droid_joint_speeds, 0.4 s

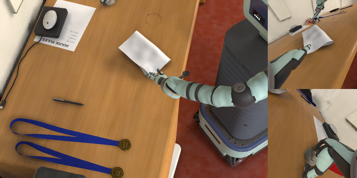R joints 28 64 -6 24 122 -65 -54, 424 -699 753, 0 0 -100, 100 10 0, 32, tips 13 8 92, 13 69 92, 5 37 63. L joints 82 10 -96 56 131 -36 -9, 457 -144 754, -36 -11 -93, -42 91 6, 24, tips 47 -87 63, 22 -118 85, 4 -128 87. Torso joints 229. Camera 953 576 2253, -21 -45 -87, -85 52 -6

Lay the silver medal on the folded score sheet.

[0.12, -0.04, 0.00, -0.20, -0.01, -0.04, -0.12, 0.69, 0.001, 0.009, -0.001, 0.000, -0.008, -0.001, 0.000, 0.000, 0.000, 0.00, 0.00, 0.00, -0.01, 0.00, 0.00, 0.00, 0.71, 0.000, 0.000, 0.000, -0.002, 0.000, 0.000, 0.001, -0.008, -0.010, 0.000]
